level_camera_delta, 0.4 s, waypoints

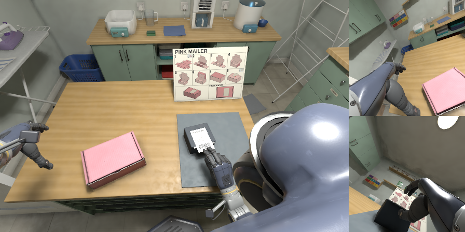R 136 641 289, -35 31 88, -11 -95 29, 45, tips 15 16 125, 23 76 125, 6 77 125, -10 40 66, -21 40 60. L -369 426 222, 6 98 18, 47 13 -87, 96, tips 15 16 120, 21 -110 122, 4 -111 123, -12 -111 120, -28 -108 99. Base. Head -32 52. Camera 1592, 0 79 62, 100 0 0

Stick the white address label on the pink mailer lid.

R510518514501501501490t500506500i500496500m500495500r500500499l500500500 L500500500t500500501i500500500m500500500r499500500l500500500 B500500500 E500500
